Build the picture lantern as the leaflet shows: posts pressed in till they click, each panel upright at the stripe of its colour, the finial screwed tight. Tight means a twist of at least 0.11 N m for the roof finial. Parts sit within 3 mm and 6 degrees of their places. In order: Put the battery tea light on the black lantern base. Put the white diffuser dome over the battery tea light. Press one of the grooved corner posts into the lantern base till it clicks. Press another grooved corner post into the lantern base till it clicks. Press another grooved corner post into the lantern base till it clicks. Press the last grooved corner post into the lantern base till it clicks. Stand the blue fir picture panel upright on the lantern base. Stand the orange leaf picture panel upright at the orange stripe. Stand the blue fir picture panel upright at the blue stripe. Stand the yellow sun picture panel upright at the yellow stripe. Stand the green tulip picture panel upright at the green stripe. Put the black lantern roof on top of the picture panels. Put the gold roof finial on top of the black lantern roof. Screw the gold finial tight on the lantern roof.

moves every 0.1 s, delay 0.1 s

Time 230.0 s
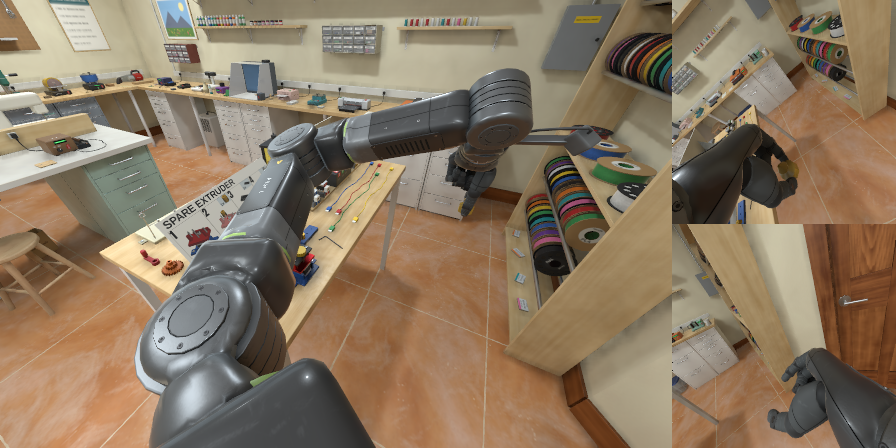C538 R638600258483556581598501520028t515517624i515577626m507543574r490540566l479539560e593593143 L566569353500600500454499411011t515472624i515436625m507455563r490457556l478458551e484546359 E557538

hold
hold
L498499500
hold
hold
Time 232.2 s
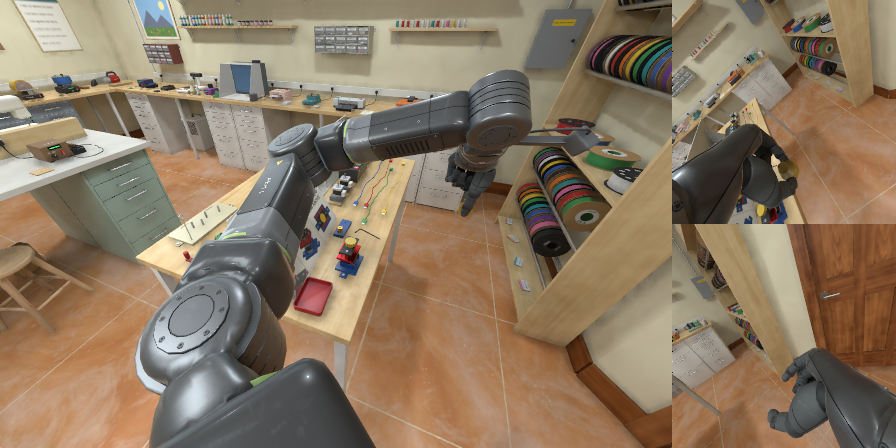C537 R638600259483556581598501520028t515517624i515577626m507543574r490540566l479539560e593593144 L566570354500600499454499411011t515472624i515436625m507455563r490457556l478458551e484547360 E557538

B484519494
B477526492
B471533490
B468538488
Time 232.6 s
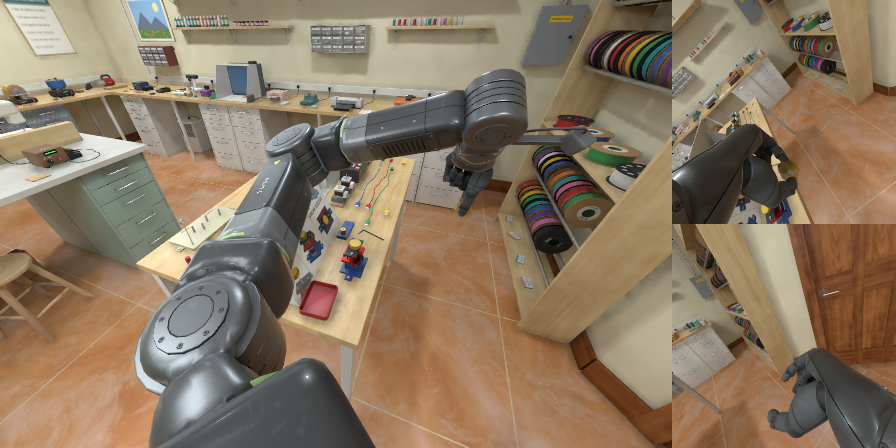C537 R637600258483556581598501520028t515517624i515577626m507543574r490540566l479539560e592593143 L564569353500600500454500411011t515472624i515436625m507455563r490457556l478458551e482547360 E557538

B464542486
B460546484
B457551483
B455554483
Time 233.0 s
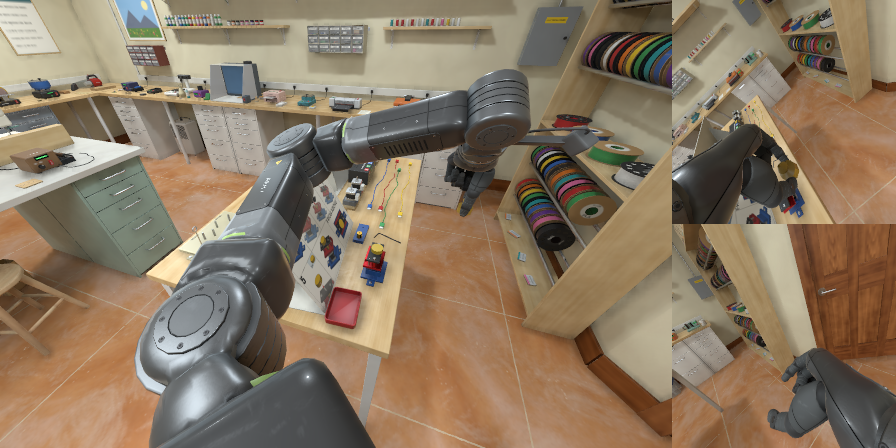C537 R638601258483556581598501520028t515517624i515577626m507543574r490540566l479539560e592593143 L565570353499600500454499411011t515472624i515436625m507455563r490457556l478458551e483547360 E557538

B454555483
B452556482
B451559481
B452558481
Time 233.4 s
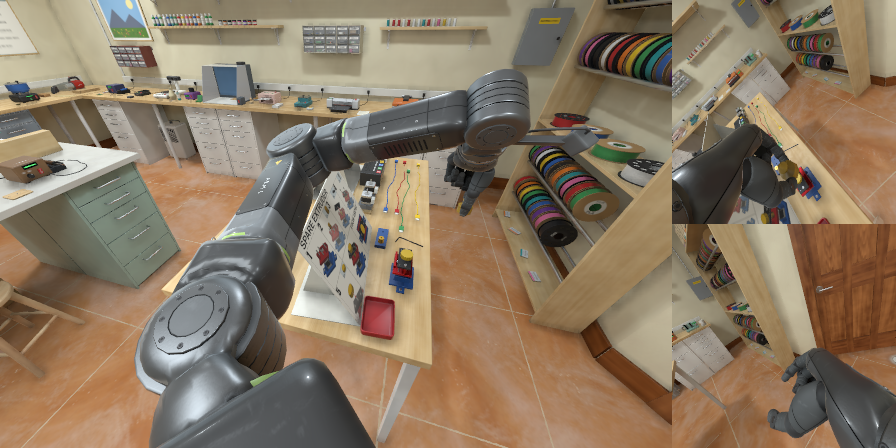C538 R638600258483556581598501520028t515517624i515577626m507543574r490540566l479539560e593593143 L565569353500600499454499411011t515472624i515436625m507455563r490457556l478458551e484547359 E557538

B452557482
B453554482
B456551483
B459549484
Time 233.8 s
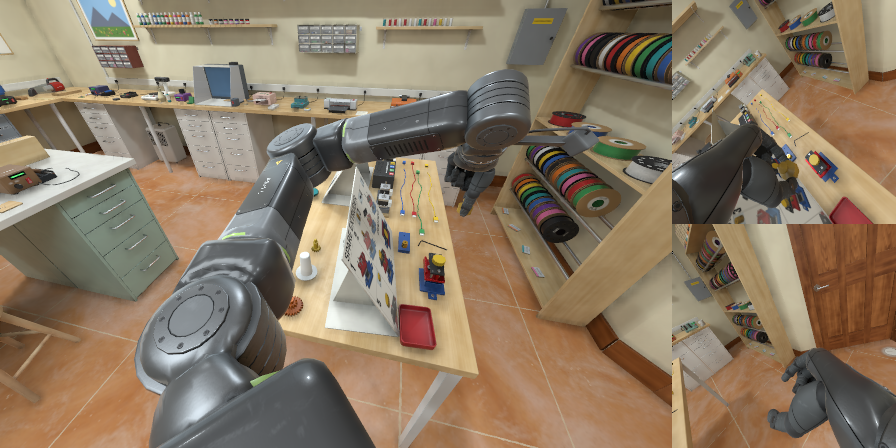C538 R638600258484556581598500520028t515517624i515577626m507543574r490540566l479539560e594593143 L565569353500600499454499411011t515472624i515436625m507455563r490457556l478458551e485546359 E557538

B462545486
B466540488
B470534489
B476528491
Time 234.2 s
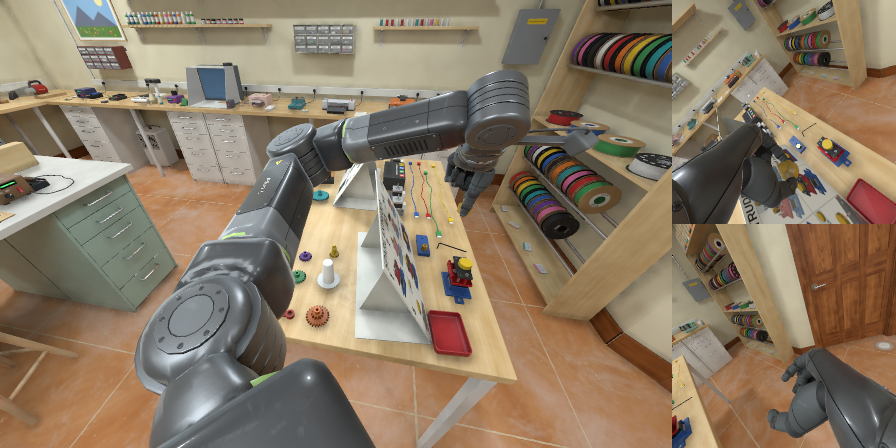C538 R638600258484557581598500520028t515517624i515577626m507543574r490540566l479539560e594593143 L565569353500600499454499411011t515472624i515436625m507455563r490457556l478458551e485546359 E557538

B481523492
B486516495
B492509497
B496504499
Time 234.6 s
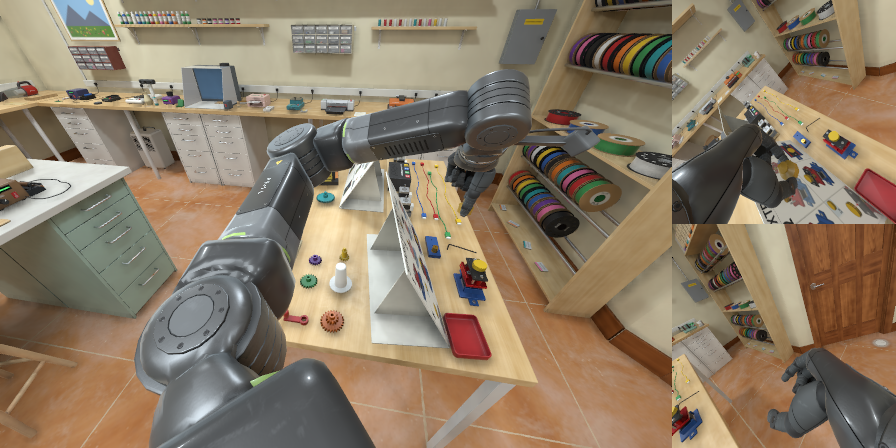C538 R638600258484557581598500520028t515517624i515577626m507543574r490540566l479539560e594593142 L566569353500600499454499411011t515472624i515436625m507455563r490457556l478458551e485546359 E557538

B495504498
B489508497
B481514495
B474519493
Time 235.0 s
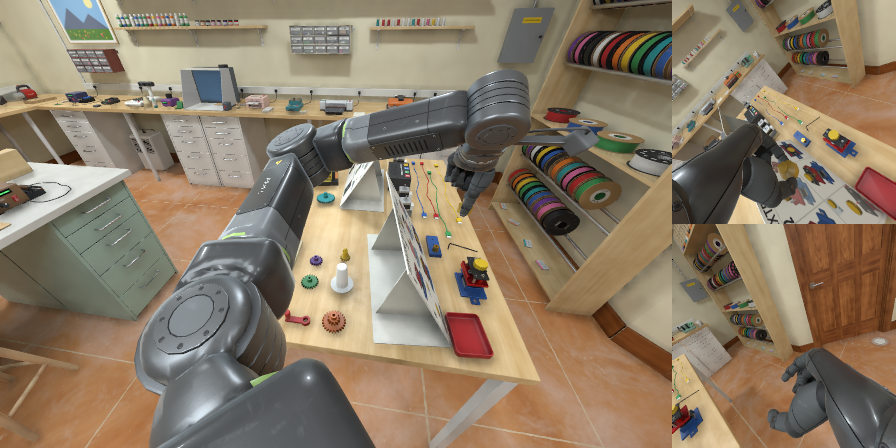C538 R637601258483556581598501520028t515517624i515577626m507543574r490540566l479539560e591593143 L564570353499600500454499411011t515472624i515436625m507455563r490457556l478458551e481546360 E557538

B467524490
B462528489
B456533487
B452536486
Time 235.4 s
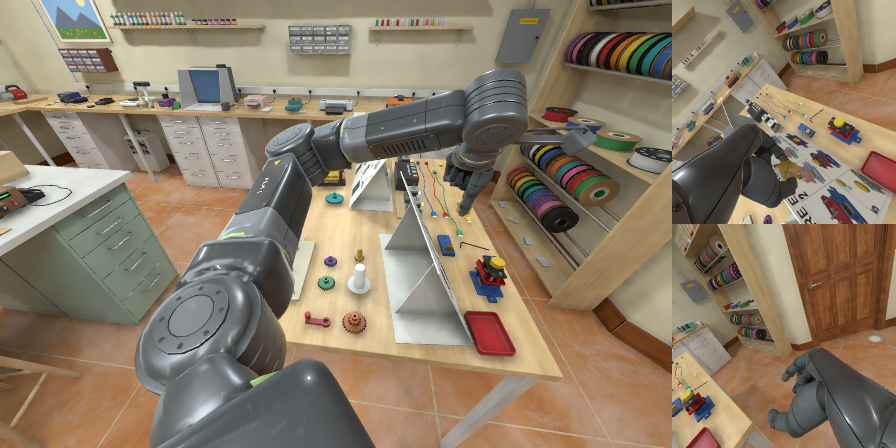C538 R637600258483556581598501520028t515517624i515577626m507543574r490540566l479539560e593593143 L565569353500600500454500411011t515472624i515436625m507455563r490457556l478458551e483546359 E557538

B448539485
B445541484
B442543483
B440545482
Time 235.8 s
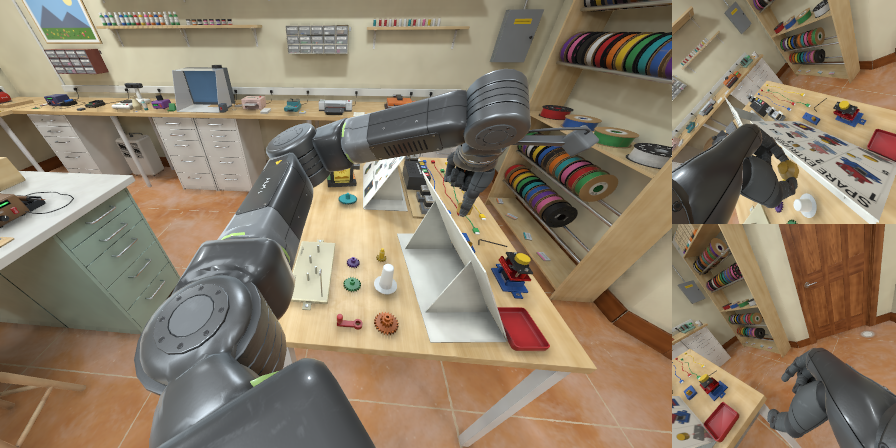C538 R638600258483556581598501520028t515517624i515577626m507543574r490540566l479539560e593593143 L565569353500600499454499411011t515472624i515436625m507455563r490457556l478458551e483546359 E557538

B439546482
B440545483
B440544483
B443542483
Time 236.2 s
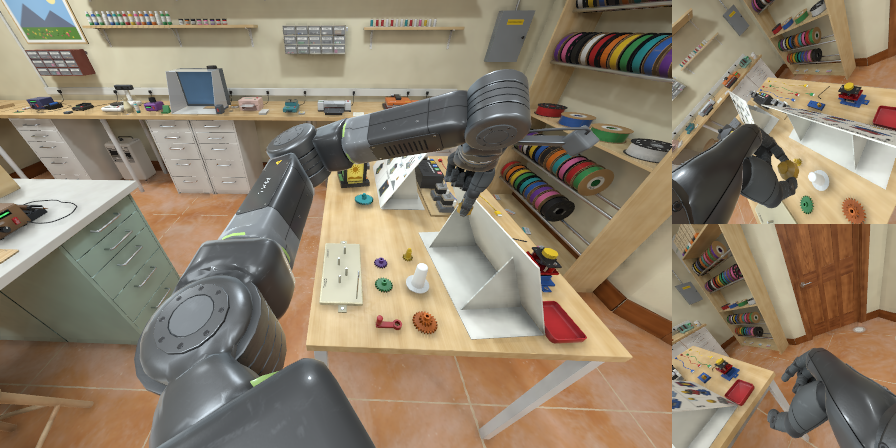C538 R638600258483556581598500520028t515517624i515577626m507543574r490540566l479539560e594593143 L565569353500600499454499411011t515472624i515436625m507455563r490457556l478458551e485547359 E557538

B445542483
B449539485
B452536486
B457531488
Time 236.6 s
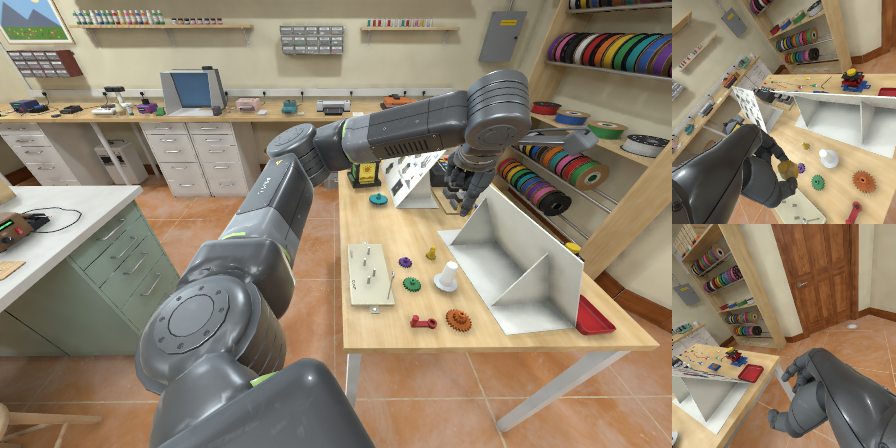C538 R638600258483556581598500520028t515517624i515577626m507543574r490540566l479539560e594593143 L565569353500600499454499411011t515472624i515436625m507455563r490457556l478458551e485547359 E557538

B463527489
B469523491
B475519493
B482513495
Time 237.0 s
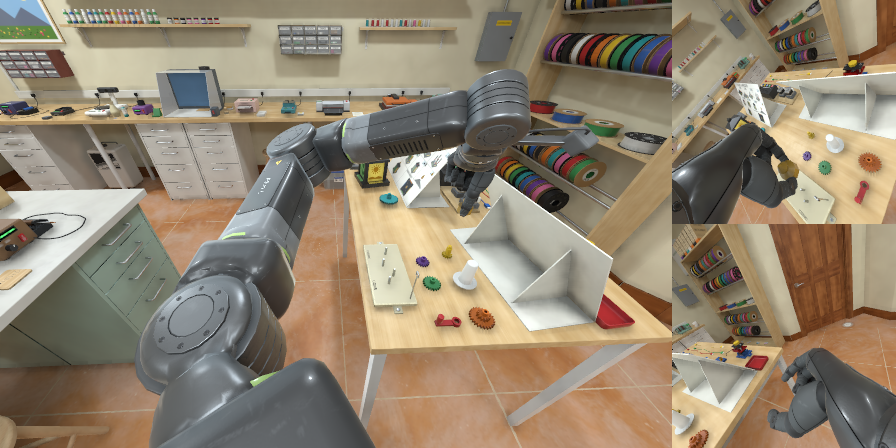C538 R638600258484556581598500520028t515517624i515577626m507543574r490540566l479539560e594593143 L565569353500600499454500411011t515472624i515436625m507455563r490457556l478458551e485547359 E557538

B489508497
B495504498
B497507498
B495515496
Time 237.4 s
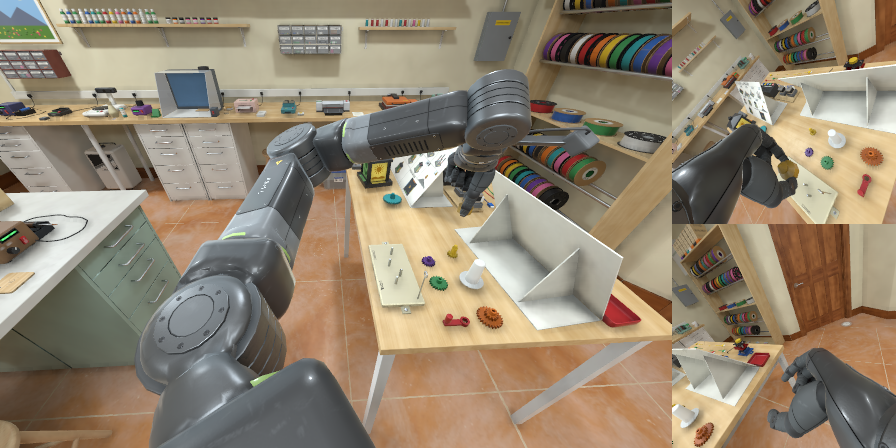C537 R638600258483556581598501520028t515517624i515577626m507543574r490540566l479539560e593593143 L565569353500600500454500411011t515472624i515436625m507455563r490457556l478458551e484547360 E557538

B491526493
B487536491
B484545489
B481553487
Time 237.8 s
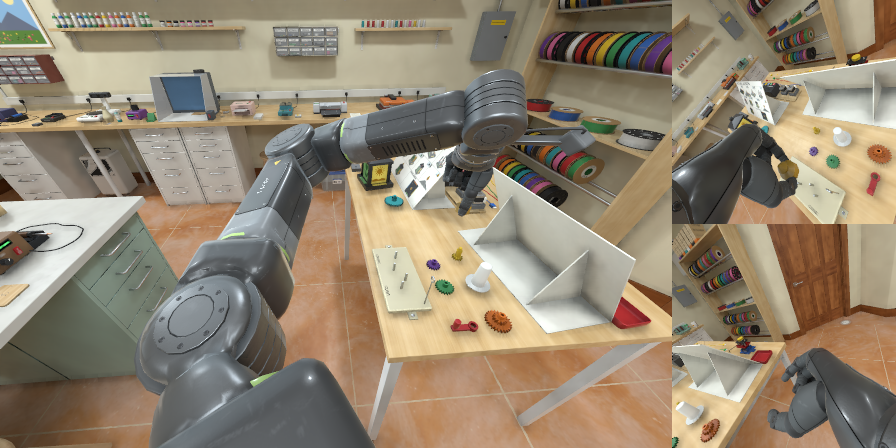C537 R637600259483556581598501520028t515517624i515577626m507543574r490540566l479539560e592593144 L564569354500600500454499411011t515472624i515436625m507455563r490457556l478458551e482547360 E557538

B480558484
B478563483
B477566483
B477566483
